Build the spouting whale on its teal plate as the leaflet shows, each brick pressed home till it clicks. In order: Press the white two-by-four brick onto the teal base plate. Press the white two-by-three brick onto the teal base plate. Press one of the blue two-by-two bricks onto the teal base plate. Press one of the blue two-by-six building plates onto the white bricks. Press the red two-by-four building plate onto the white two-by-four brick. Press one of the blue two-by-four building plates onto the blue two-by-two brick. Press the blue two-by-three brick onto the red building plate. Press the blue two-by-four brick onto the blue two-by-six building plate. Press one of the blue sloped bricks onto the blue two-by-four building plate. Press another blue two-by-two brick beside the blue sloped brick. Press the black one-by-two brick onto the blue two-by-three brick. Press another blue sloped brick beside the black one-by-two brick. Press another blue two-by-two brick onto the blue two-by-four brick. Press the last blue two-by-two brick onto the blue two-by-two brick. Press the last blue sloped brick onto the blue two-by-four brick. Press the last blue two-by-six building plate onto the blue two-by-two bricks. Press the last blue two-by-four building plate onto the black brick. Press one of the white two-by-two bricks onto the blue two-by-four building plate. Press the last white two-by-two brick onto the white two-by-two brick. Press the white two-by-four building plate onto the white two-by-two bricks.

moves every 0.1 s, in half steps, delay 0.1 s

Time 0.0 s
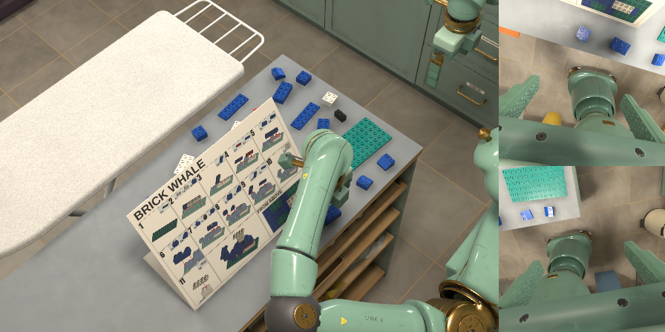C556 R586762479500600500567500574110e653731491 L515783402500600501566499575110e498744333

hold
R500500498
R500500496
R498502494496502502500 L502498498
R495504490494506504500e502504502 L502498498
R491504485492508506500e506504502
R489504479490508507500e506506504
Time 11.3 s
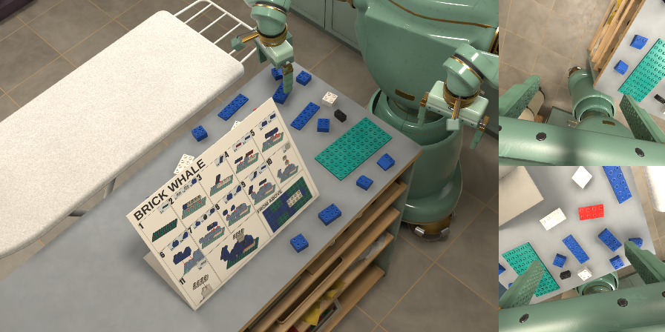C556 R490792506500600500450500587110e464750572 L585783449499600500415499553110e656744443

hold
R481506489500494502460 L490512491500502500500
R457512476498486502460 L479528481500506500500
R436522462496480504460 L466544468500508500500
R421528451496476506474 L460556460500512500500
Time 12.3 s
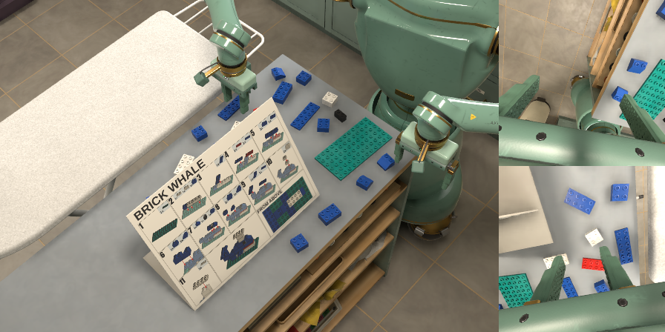C556 R463803490496600495427501569048e462762563 L571804436501600500423500563110e642758436

R415540447492474506500 L470564470498508502500
R417544447492474506500 L479552481
R417548449492474506500 L489538489498502502500
R424550454492476506500 L496518496
R432552458494478506500
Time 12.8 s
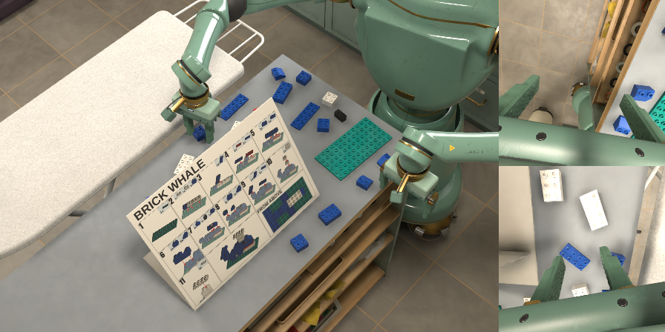C556 R437817474495599488411501546048e465775546 L564821428500600500427500568110e636770434

R454546471494486506500 L500498502500502500500
R473538482496492504500
R488520491
hold
R500498500498500502500
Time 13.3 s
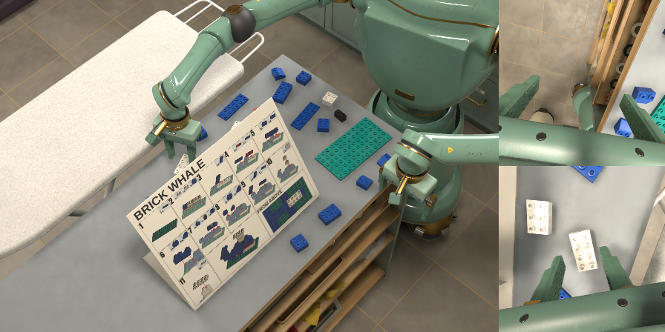C556 R428826469495599485407501537048e468779539 L563821428500600500427500569110e635770434

hold
hold
L502500500
hold
R502496500
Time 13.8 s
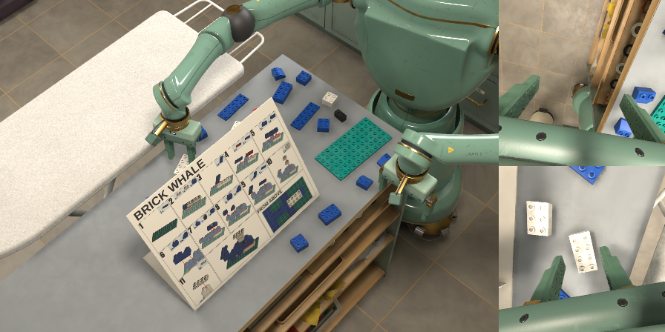C556 R428826469494598484407500537048e468779540 L563821428500600500427500569110e636770434

L502498502
hold
hold
hold
R500518504500498500500
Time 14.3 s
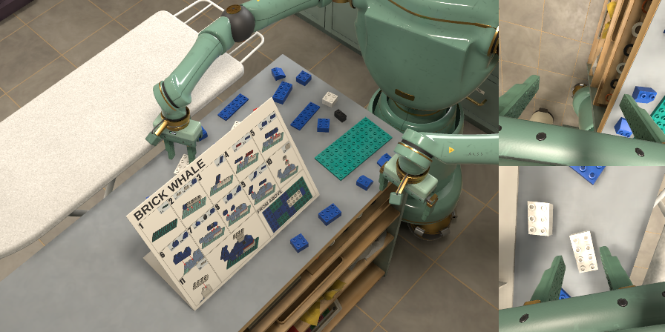C556 R428826469494598484407500537048e468779539 L564821428500600500427500569110e636770434

R500538506
R500542506500498500500
R502532502
R502518502
hold
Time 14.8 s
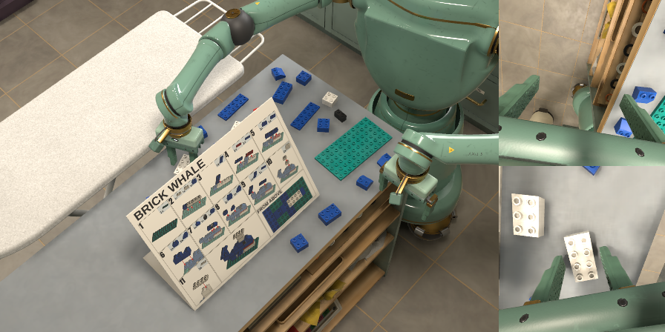C556 R428835469494599484407500536048e467783541 L564821428500600500427500569110e636770434

hold
R500498500500500500460
R502500500500500500460
R502498500500500500460
R500498502500500500490
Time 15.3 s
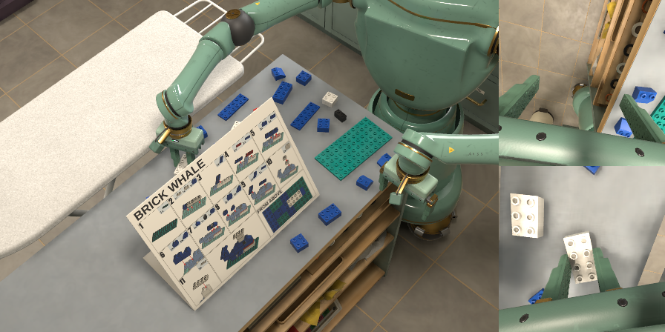C556 R428835469494598484407500536030e467783541 L564821428500600500427500569110e636770434

R500498500500500500490
R502498500500500500490
hold
hold
R500500502
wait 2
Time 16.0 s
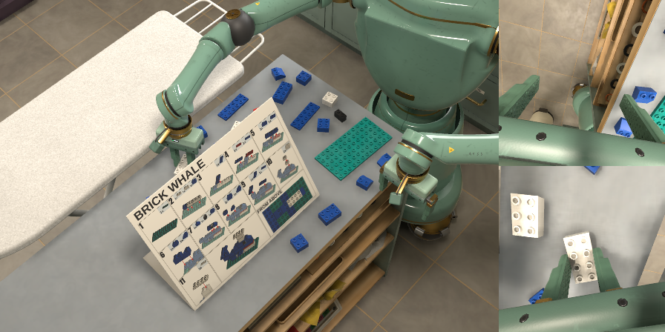C556 R428835469494599484407500536030e467783541 L564821428500600500427500569110e636770434

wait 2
R506480508500496500500
R515460517500490500500
R536452538500476500500
R561456562500460500500
R576466574500450500500e470490600
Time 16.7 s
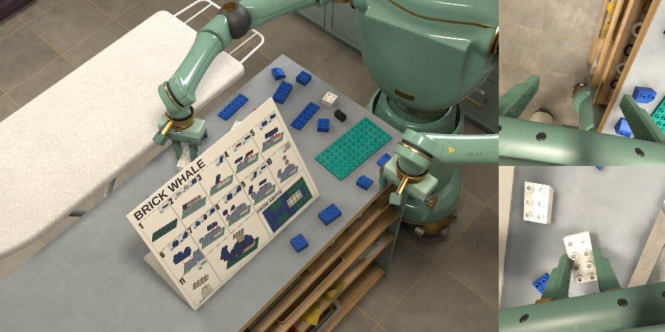C556 R432829473495598483404500527030e464782548 L564821428500600500427500569110e636770434

R582474575502444498500
R590480571502440496500
R594486567502438496500
R599490564502436498500
R601490556502434498500
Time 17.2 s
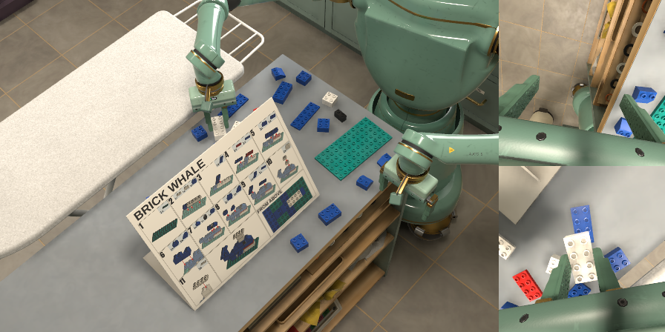C556 R454822492503598482403499476030e459780572 L564821428500600500427500569110e636770434

R604492546502432498500
R608496540502430498500
R610498530502430498500
R609500522502432498500
R612502510502432498500
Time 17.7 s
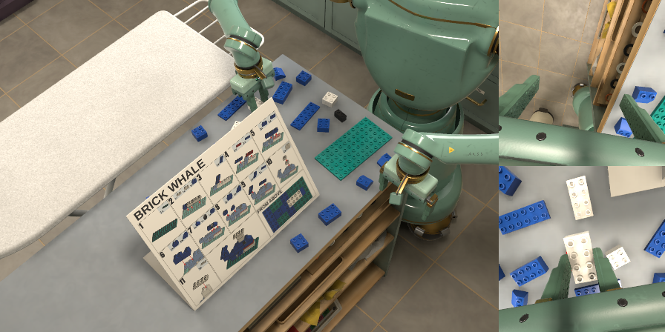C556 R485820504513599489441499419030e459781577 L564821428500600500427500569110e636770434

R610502500500432498500
R611504492500430498500
R609506484500432498500
R608508474500436500500
R604508468500438500500
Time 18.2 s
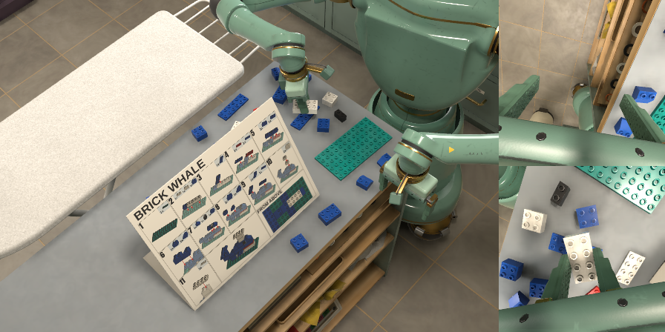C556 R512821503517599499495500400030e461783560 L564821428500600500427500569110e636770434

R600508462500440500500
R599512455500442498500
R591516451498448498500
R581518452498454498500
R560520463498464500500
